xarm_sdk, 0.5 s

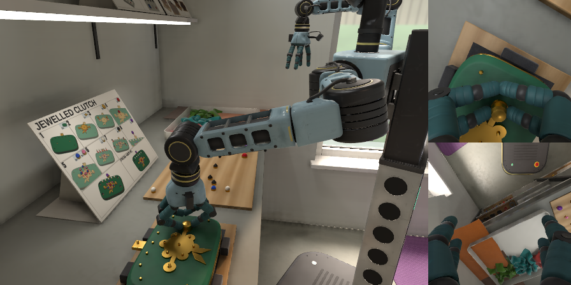R 365 -247 327, 0 0 -100, 0 100 0, 112, tips 19 -66 131, 19 66 131, -19 66 131, -19 -66 131. L 241 595 50, 15 -10 -98, -58 -81 0, 0, tips 19 5 107, 19 -6 107, -19 -17 108, -19 15 108. Base. Camera -167 1001 476, 58 -73 -36, -78 -62 0
right.set_servo_cartesian([364.7, -247.4, 327.2, 180.0, -0.1, -180.0])
right.set_gripper_position(850)
right.move_thumb(18.6, -65.8, 131.2)
right.move_index(18.6, 65.7, 131.2)
right.move_middle(-18.6, 65.7, 131.2)
right.move_ring(-18.6, -65.7, 131.2)
left.set_servo_cartesian([240.9, 594.7, 50.0, -179.9, -10.4, -35.5])
left.set_gripper_position(0)
left.move_thumb(18.6, 5.2, 107.0)
left.move_index(18.6, -5.6, 106.9)
left.move_middle(-18.6, -16.7, 108.3)
left.move_ring(-18.6, 15.1, 108.1)
base.move(0.0, 0.0, 0.0)

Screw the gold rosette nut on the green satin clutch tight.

right.set_servo_cartesian([364.7, -247.3, 327.2, 179.9, -0.1, -180.0])
left.set_servo_cartesian([237.1, 590.5, 50.0, -179.9, -10.3, -49.5])
left.move_thumb(18.6, 1.0, 103.6)
left.move_index(18.6, 1.3, 101.1)
left.move_middle(-18.6, -7.5, 102.2)
left.move_ring(-18.6, 5.3, 101.6)
base.move(-0.1, 0.1, 0.0)
